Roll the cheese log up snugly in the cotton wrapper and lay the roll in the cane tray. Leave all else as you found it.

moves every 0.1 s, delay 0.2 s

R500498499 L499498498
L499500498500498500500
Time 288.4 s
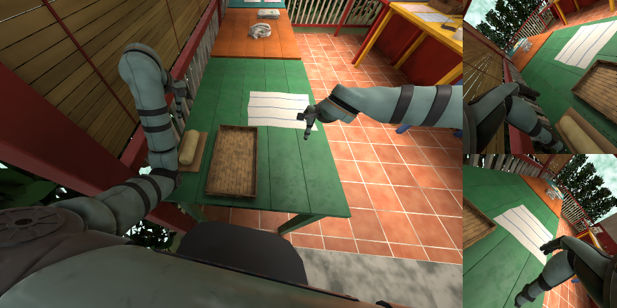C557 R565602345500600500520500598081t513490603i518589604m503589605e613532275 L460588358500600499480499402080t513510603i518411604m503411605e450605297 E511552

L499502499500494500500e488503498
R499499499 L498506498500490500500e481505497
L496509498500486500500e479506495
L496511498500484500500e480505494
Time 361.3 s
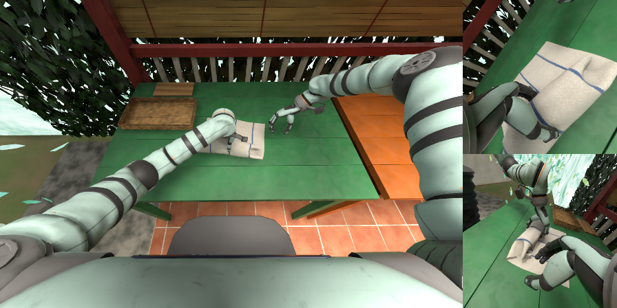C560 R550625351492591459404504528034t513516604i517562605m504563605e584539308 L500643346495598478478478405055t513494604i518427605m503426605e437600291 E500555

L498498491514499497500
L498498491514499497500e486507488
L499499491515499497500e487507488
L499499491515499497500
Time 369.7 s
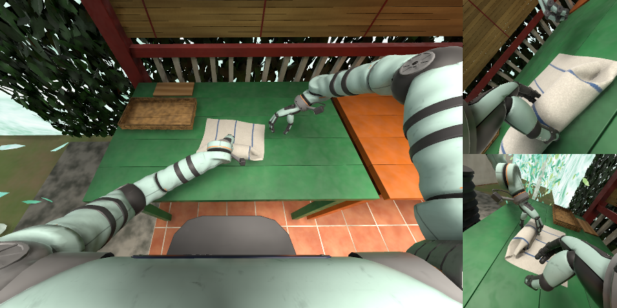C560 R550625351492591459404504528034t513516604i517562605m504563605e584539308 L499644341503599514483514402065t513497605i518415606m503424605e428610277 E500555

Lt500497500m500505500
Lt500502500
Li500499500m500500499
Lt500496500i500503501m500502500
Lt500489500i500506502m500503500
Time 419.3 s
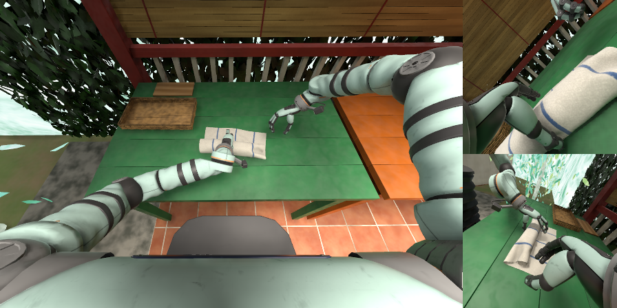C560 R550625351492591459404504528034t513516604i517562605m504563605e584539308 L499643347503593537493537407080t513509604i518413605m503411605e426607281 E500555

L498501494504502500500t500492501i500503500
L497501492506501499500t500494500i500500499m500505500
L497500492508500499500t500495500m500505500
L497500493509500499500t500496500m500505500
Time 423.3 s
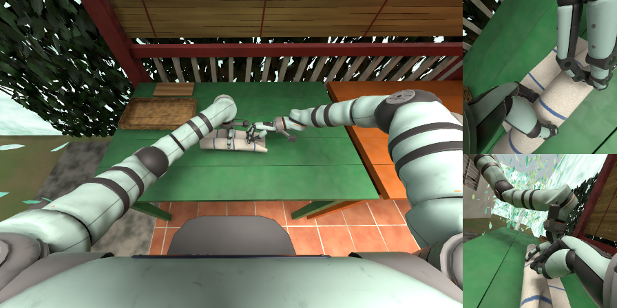C560 R519631342446578468417457535000t511542602i517538604m502540604e588557305 L498643349496586449494449414056t514491605i517421607m503424605e445593297 E500555

R499498499 L498503497500500500500
hold
hold
Li500503500
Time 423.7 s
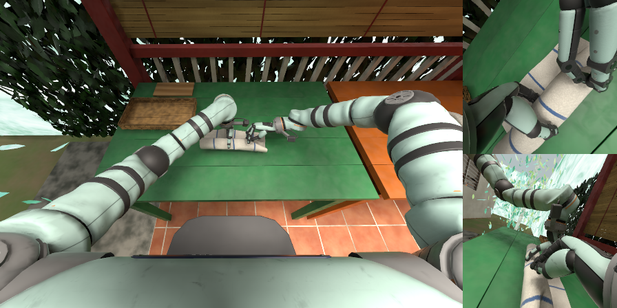C560 R519631343446578468417457535000t511542602i517538604m502540604e588557305 L498643349497586449494449414056t514491605i517421607m503424605e446592298 E500555

hold
R499499500
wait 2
R494503501
R490507503
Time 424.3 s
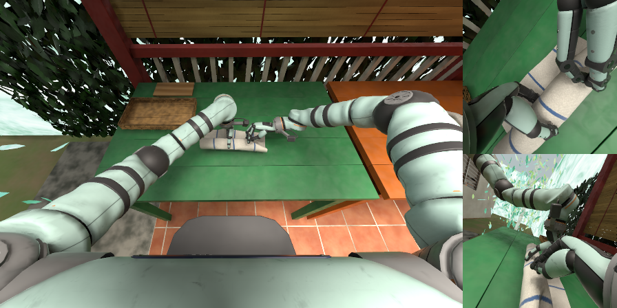C560 R519631343446578468417457535000t511542602i517538604m502540604e588557306 L498643349497586449494449414055t514491605i517422607m503425605e446592297 E500555

R492508502
R495508500
R498506500
R500506499i497479487m502492496
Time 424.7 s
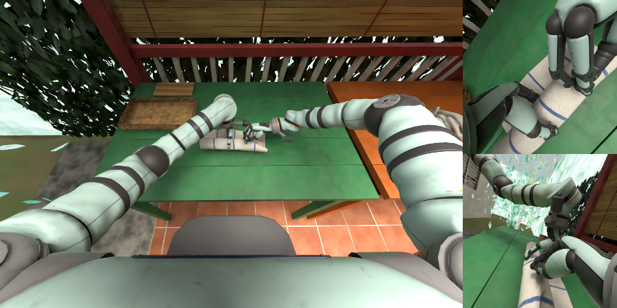C560 R516634344446578468417457535000t511542602i517538604m502540604e585560306 L498643349497586449494449414055t514491605i517422607m503425605e446592297 E500555

hold
hold
hold
hold
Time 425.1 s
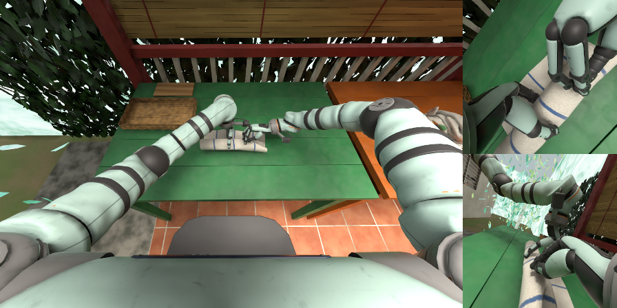C559 R516635345445578469417456535000t512542602i518538604m504540603e584562307 L498643349497586449494449414056t515492605i517422607m503425605e446592298 E500555

L499500500t499488499i501502500m500504500
Rt505524485i497482489 L499497502t498499501i501498499m500498500
L498497503503500500500t498511500i501494498m500491500
Rt505525483i497481488 L498497502508500500500t498515499i500492498m500490500
R499504499 L498497499513500499500t499514498m500492500
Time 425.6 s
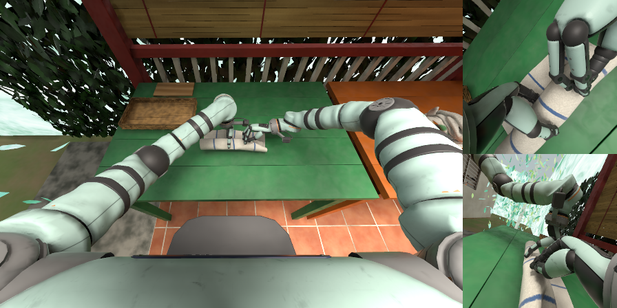C559 R516635345445578469417456535000t512542602i518538604m504540603e584562307 L498643350496586449494449414056t514492605i517422607m503424605e446592298 E500555

Ri496479487 L499497496516500499500t500508499
Rm500491496 L499497495518500499500t500503500
L499498495519500499500e480511489
L499499495518500499500
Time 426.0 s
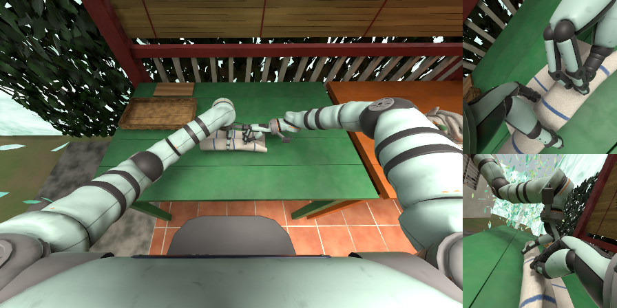C559 R516635345445578468417456535000t512542602i518538604m504540603e584562307 L498642350497594465493465407079t513507604i517415606m503414605e440596295 E500555

L499500495518500498500
L500500495518500498500
L500499495518500499500
L499500495519500499500
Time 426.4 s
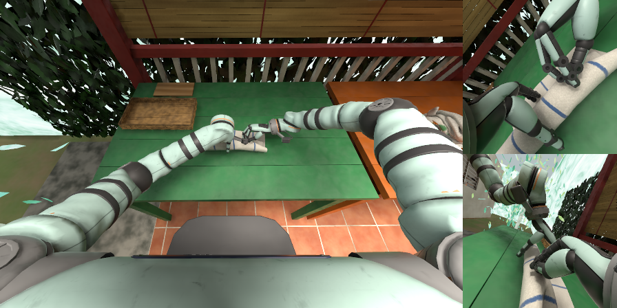C559 R516635345445578468417456535000t512542602i518538604m504540603e584562307 L498642349500600493493493400080t513508604i517415605m503414605e432602290 E500555

L500501496519500499500
L500503497518500499500
L499505498517500499500e493505492
L499503499511500499500
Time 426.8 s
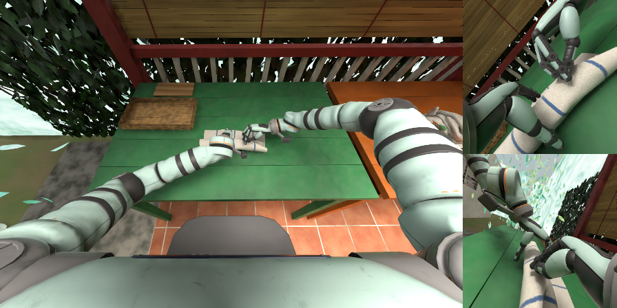C559 R516635345445578468417456535000t512542602i518538604m504540603e584562307 L498642348502598521493521403080t513508604i517415605m503414605e428606284 E500555

hold
L500500500
hold
hold
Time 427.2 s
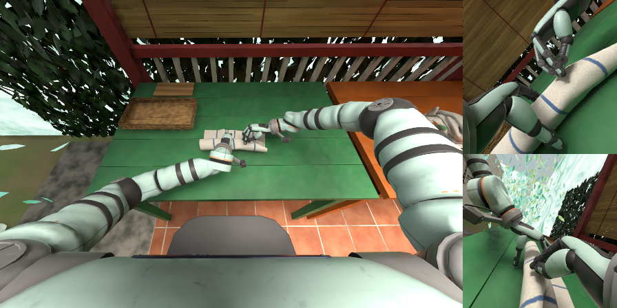C559 R516635345445578468417456535000t512542602i518538604m504540603e584562307 L498643348503593537494537407080t513508604i517415605m503414605e425607282 E500555

hold
hold
hold
hold
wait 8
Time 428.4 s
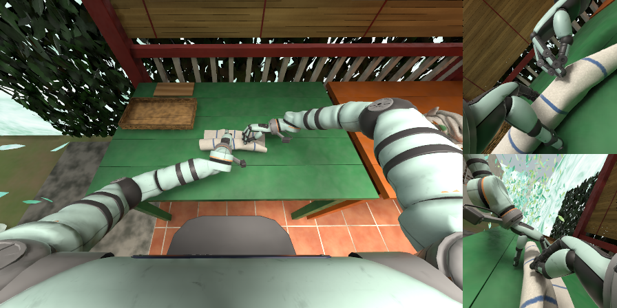C559 R516635345445578468417456535000t512542601i518538604m504541603e584562307 L498643348503593537494537407080t513508604i517415605m503414605e426607282 E500555

Rt505523486i497483490m500491496
hold
Rt505525484i497482489m500490495
Rt505526483
hold
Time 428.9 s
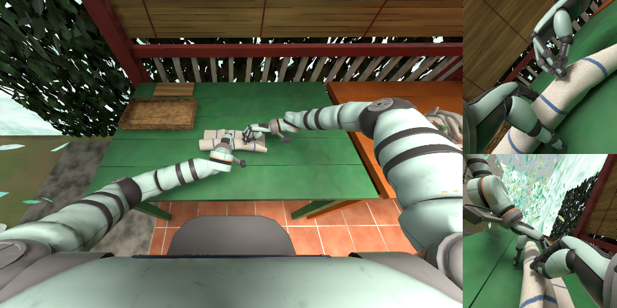C559 R516635345445578468417456535000t512542602i518538604m505541604e584562307 L498643347503593537494537407080t513508604i517415605m503414605e425607281 E500555

hold
hold
Ri497482489
Lt500498500m500501500
L500500500502499500500t500494500i500503500m500505500
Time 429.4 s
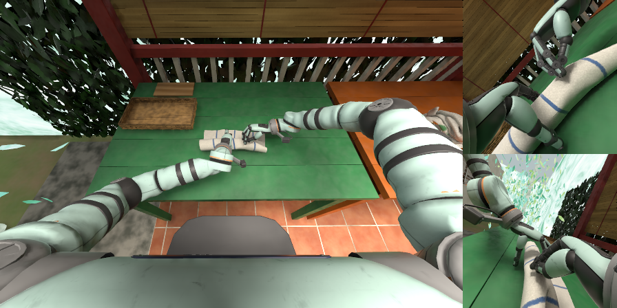C559 R516635345445578468417456535000t511543601i518538604m503541603e584562307 L498643348503593537494537407080t513508604i517415605m503414605e426607282 E500555

L500500499504497500500t500494500i500503500
L501500499506497500500t500495500m500505500
L501500499507498500500t500495500i501498499m500505500
L500501499508499500500t500494500i501497498m500505500
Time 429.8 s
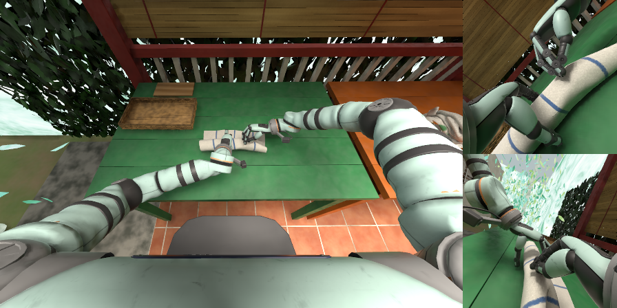C559 R516635345445578468417456535000t511543601i518537604m503541603e584562307 L498643347502592540495540408071t513502604i517419607m503418605e426608281 E500555

L499501498509500500500t500494500i500494498m500505500
L499500498509500500500t500494500i500492498m500505500
L500500499508500500500t500495500m500505500
L500499500505500499500t500495500m500505500
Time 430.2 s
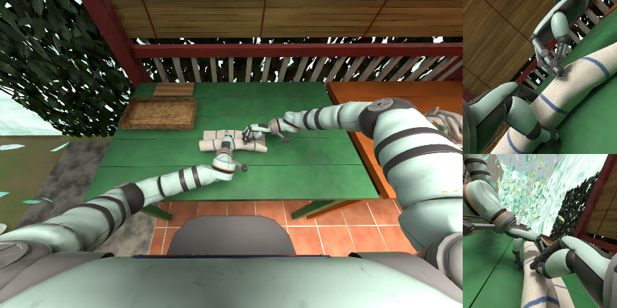C559 R516635345445578468417456535000t511543601i518537604m503541603e584562307 L498644347502586550497550414061t513496604i518420607m503424605e427610278 E500555

L500499500t500495500m500505500
Lt500496500m500505500
Lt500496500m500505500
Lm500505500
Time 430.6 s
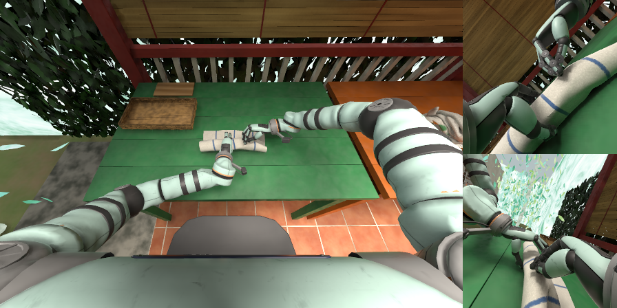C559 R516635345445578468417456535000t511543601i518537604m503541603e584562307 L498644347502582557498557418056t513490604i518413605m503429605e427611277 E500555

hold
Lm500501500
hold
Ri497480488
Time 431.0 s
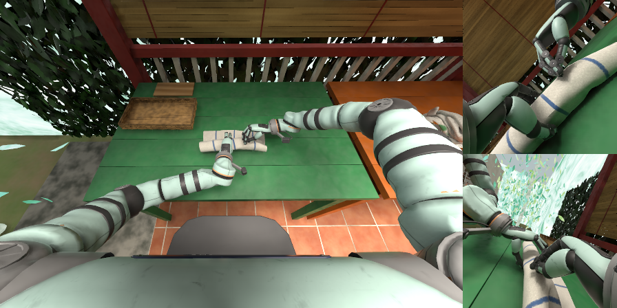C559 R516635345445578468417456535000t511543601i518537604m503541603e584562307 L498644347502582557498557418056t513490605i518413605m503430605e427611277 E500555

L500500500t499500500
Lt500495499i500504501m501503499
Ri497480487 Lt500489499i500507502m501505499
Lt501486498i500508502m501506499
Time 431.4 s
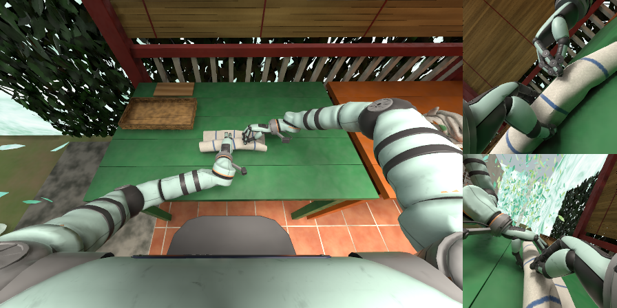C559 R516635345445578468417456535000t511543601i518537604m503541603e584562307 L498644347502582557498557418056t513490605i518413605m503429606e427611277 E500555

Li500506501
hold
R501500499 Li500502500m500508499
R502494499 Lt500488498
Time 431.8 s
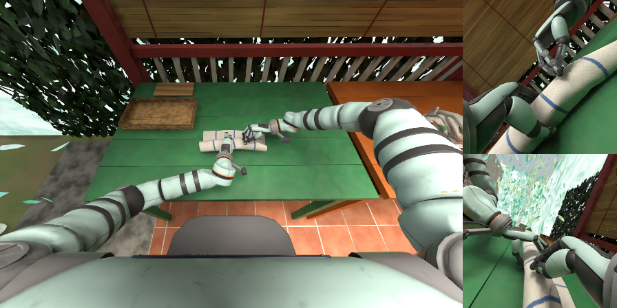C559 R516635345445578468417456535000t511543601i518537603m503541603e584562307 L498644347502582557498557418050t513487604i518422607m504428605e427611277 E500555

R504488499i497481488 L500498499499500500500t500488498i500501500m500509499
R506485500 L500498499496500501500
R507487501 L500498500492500501500t500488498i500501500e500495507
R503492500 L500497502488500500500
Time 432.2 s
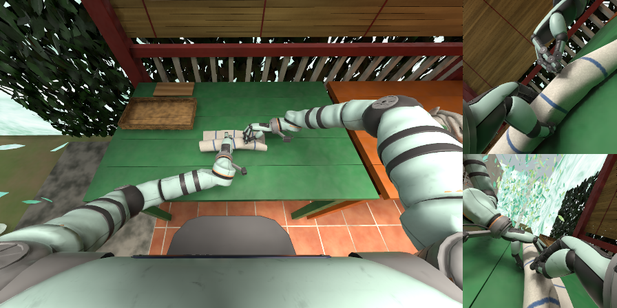C560 R517633344446578468417457535000t511543601i518537603m503541604e585560306 L498644347502583556497556417048t514486604i518424607m503427605e427611276 E500555

Ri497482489 L500496503485500500500
L500496502483500500500
L500497502483500500500
L500498502483500501500
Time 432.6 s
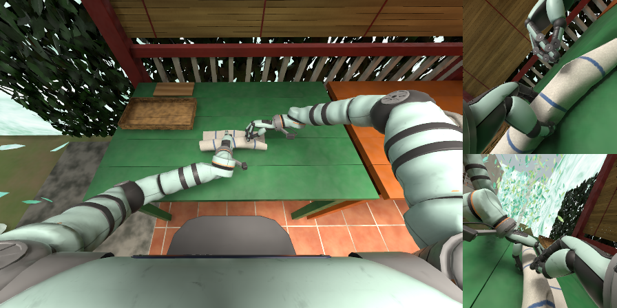C560 R519630345446578468417457535000t511543601i518537604m503540604e587557306 L498644347501591542497542409048t514486604i518424607m503427606e427609279 E500555

L500498502483500501500e507492513
L500498502483500500500e507491513
L499499502483500500500m501511499e509491511
L500499502483500500500
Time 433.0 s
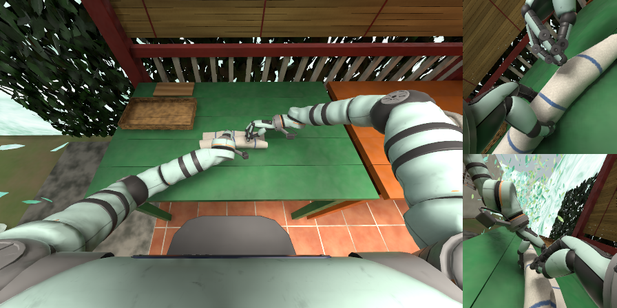C560 R519630345446578468417457535000t511543601i518537604m503540604e587557306 L498643348500599517497517402048t514485604i518423607m503426605e430606283 E500555

L500500502483500501500
L500500502483500501500
L500500502483500500500
L499500503483500500500
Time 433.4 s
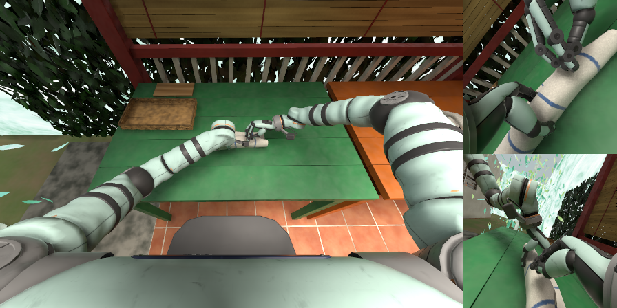C560 R519630345446578468417457535000t511543601i518537604m503540604e587558306 L498643349499600492497492400048t514485604i518423607m503426605e435603288 E500555

L499501503483500500500
L499501503483500501500
L499502502484500501500
L499502501488500500500
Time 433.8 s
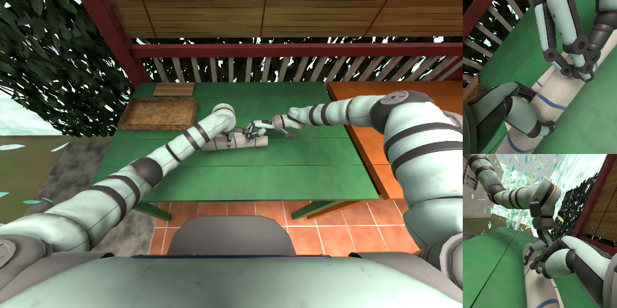C560 R519630345446578468417457535000t511543601i518537604m503540604e586558306 L498643350499594466497466406047t514485604i518423607m503426606e441598293 E500555

L499501500492500500500
L499501499496500500500
hold
hold
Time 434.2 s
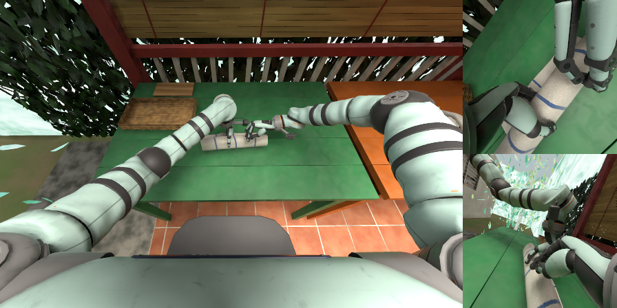C560 R518630345446578468417457535000t511543601i518537604m503540604e586558306 L498643350498586449497449414048t514486604i517423607m503427605e448593297 E500555

hold
hold
R498502504
R496505509
R495507509
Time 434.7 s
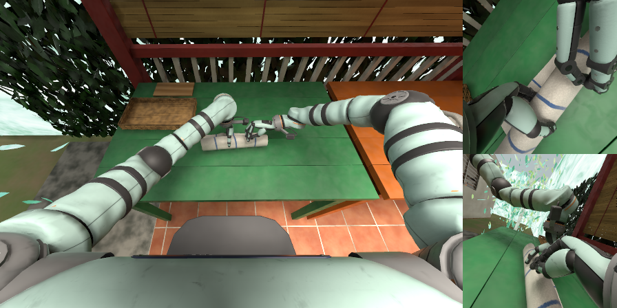C560 R519630345446578468417457535000t511543601i518537604m503540604e587558306 L498643350498585448497448415048t514486604i517423607m503427605e448592297 E500555

R495507508
R497507504
R499506500i497481488
R500504499i497480488
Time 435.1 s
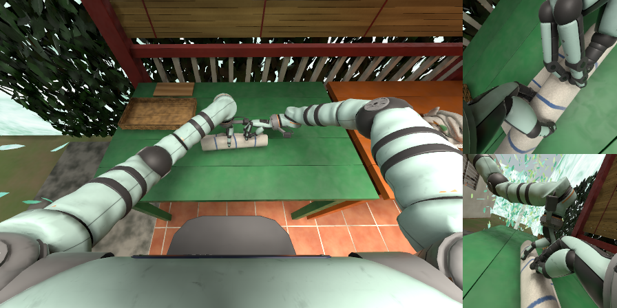C560 R517634349446578468417457535000t511543601i518537604m503540604e581563307 L498643350498585448496448415048t514486604i517423607m503427605e448592297 E500555

hold
hold
Ri497480487
hold
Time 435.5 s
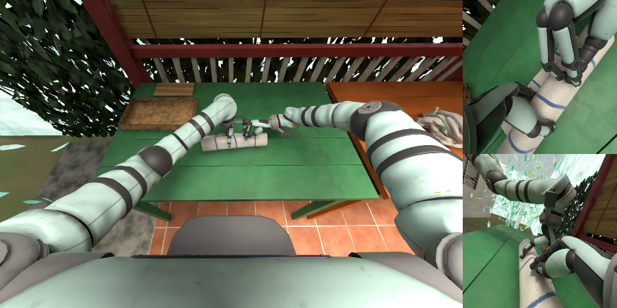C559 R517635350445578468417456535000t511543601i518537604m503540603e580564308 L498644351498585448497448415048t515485604i517423607m503427605e448592298 E500555

hold
Ri497481488 L499498502t499491500i500501500m500508499
L499495504t498504502i500497499m500499500
L499495506504499500500t498516501i500492499m500490500
L499496505509499500500t498521500i500491499m500487500
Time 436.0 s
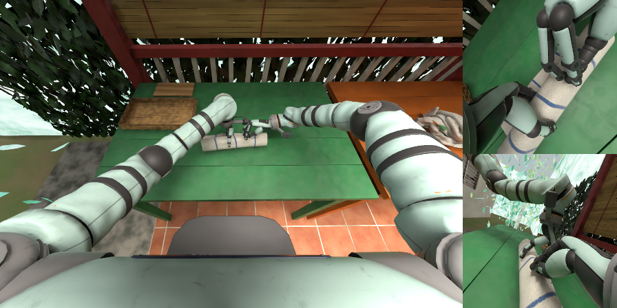C559 R517634350445578469417456535000t511543601i518536603m503541603e580564307 L498643351498585448497448415048t515486604i517423607m503427606e449592298 E500555

L499496501513499500500t499518498
L499497498515498500500t500509498
L500498496515498500500
L500498495516499500500
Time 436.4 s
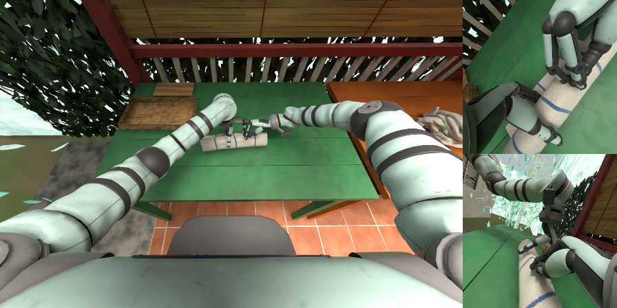C559 R517634350445578469417456535000t511543601i518537603m503541603e580564307 L498642353499591458498458409078t513505605i518415605m503415606e445594297 E500555

L501498495516499500500
L501499496516498500500e487509492
L501499496516498500500
L501499495515499500500
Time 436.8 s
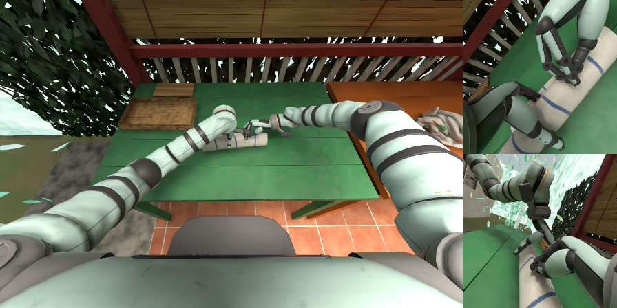C559 R517634350445578469417456535000t511543601i518537603m503541603e580564307 L499642352500598481500481402080t513508604i518414605m503414606e439600292 E500555

L501499496515499500500t500499501
L500500496516498501500
L501500495516498501500
L501500496516499501500
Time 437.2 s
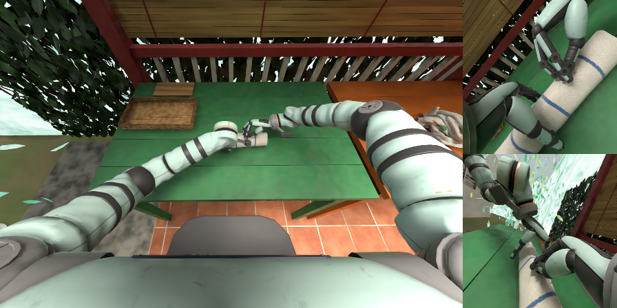C559 R517634350445578469417456535000t511543601i518537603m503541603e580564307 L499641351500600505502505400080t513508604i518414605m503414606e434604288 E500555

L501503497516499501500
L501505498515499501500
L501503498509499500500e499501498
hold
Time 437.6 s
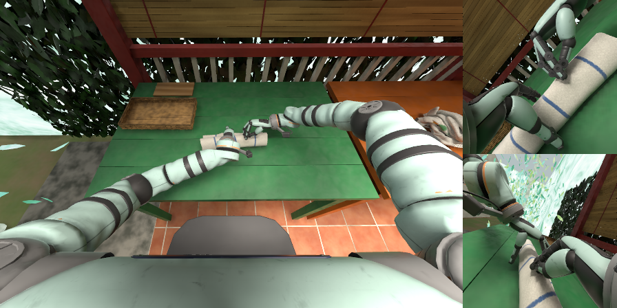C559 R517634350445578469417456535000t511543601i518537603m503541603e580564307 L499642350498595530504530405080t513507604i518414605m503414606e433607283 E500555

hold
L499500500
hold
hold
hold
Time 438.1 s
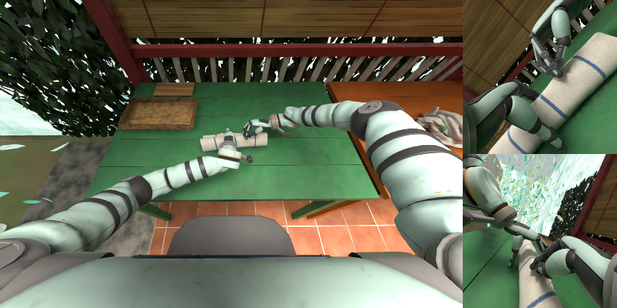C559 R517634350445578469417456535000t511543601i518537603m503541603e580564307 L500643350498593537505537407080t513507604i518414605m503414606e432608283 E500555

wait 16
L502500501502499500500t500497500i500504500m500503500
L504501501504499500500t500496500i500505500m500504500
L503501500507499501500i500504500m500504500
L501500499510499501500i500504500m500504500
L500500498511500501500t500498500i500505500m500504500
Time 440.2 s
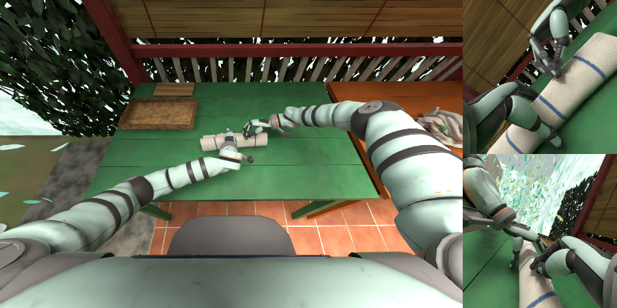C559 R517634350445578469417456535000t511543601i518537603m503541603e580564307 L500643351498592540506540408075t513505604i517418606m503416606e434608283 E500555

L500500498511500501500t500499499m500504500
L500501498511500501500t500497500i500504500m500505500
L500501498510500500500t500497500i500504500m500505500
L499501499506500500500t500496500i500505500m500505500
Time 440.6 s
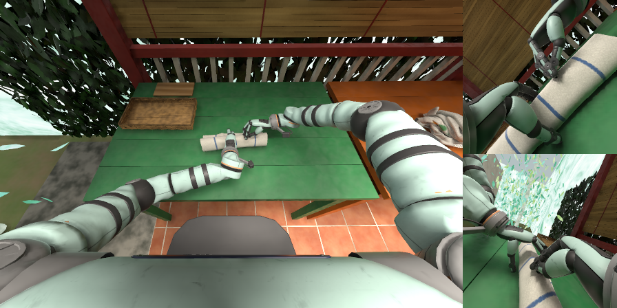C559 R517634350445578469417456535000t511543601i518537603m503541603e580564307 L501644351496584553506554416066t513501605i517423605m503421605e434609281 E500555

Li501500500m500505500
Lt500497500i500499500m500505500
Lt500497500
L500500499t500497500m500500499
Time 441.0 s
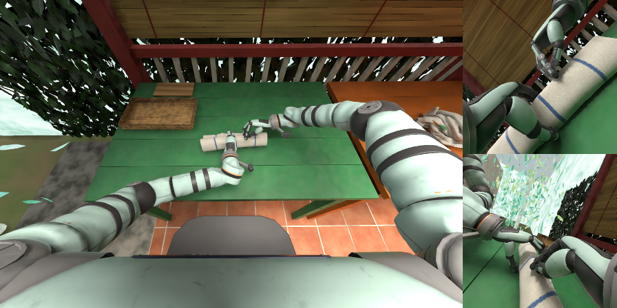C559 R517634350445578469417456535000t511543601i518537603m503541603e580564308 L501644351496579561506561421059t513497605i518425605m503425606e434610280 E500555

Lt500497500
Lt500497500
Lt500497500
Lm500501500
Lt500497500
hold
Lm500501500
R501500498
R502494498
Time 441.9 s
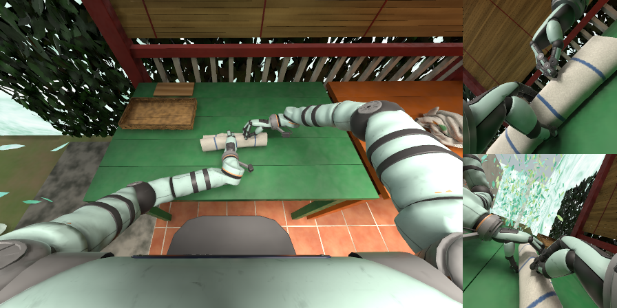C559 R517634350445578469417456535000t511543601i518537603m503541603e580564307 L501644350496579561505561421057t513493605i518423605m503423605e434610279 E500555

R505489497 L500499500498500500500
R509486495 L499498499495500500500t500499499i500502500
R510488492 L499497499491501499500t500494499i500506500m500503500e497495506
R506493490 L499497500486501499500t501488499i500509500m500505500e497493508
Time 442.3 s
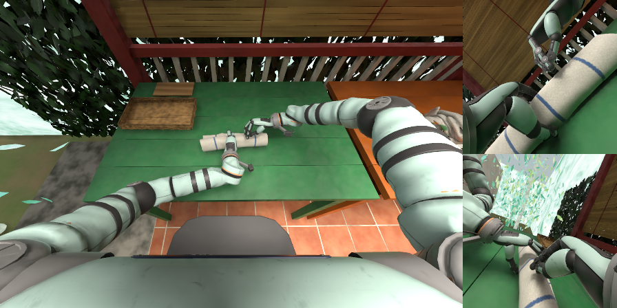C560 R519632349446578468417457535000t511543601i518537603m503540604e582562306 L501644350496581559505559420057t513493605i517423605m503423605e434610279 E500555

R502497492t504515492i498489494m501494497 L499497500482501499500t501485499i500511500m500507500e499494508
Ri498490494 L499497500481501499500
L499496500482501499500i500511500
Rt506525484i497482489m501490495 L500497500482501499500
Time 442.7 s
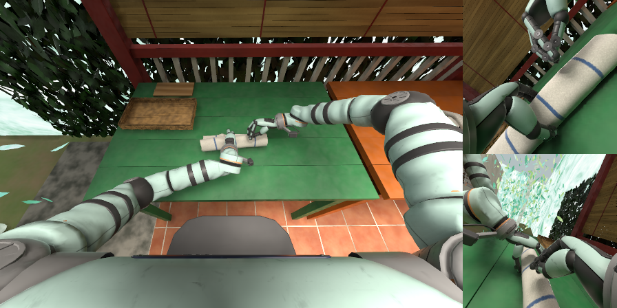C560 R521630346446578468417457535000t511543601i518537604m503541604e587558306 L500644350498592540505540408056t513492604i518424605m503424605e433608281 E500555

L500497500482502499500
L499497500482502499500e505491511
L499498501482501499500e507490512
Rm500490494 L500498501482501499500e510491511
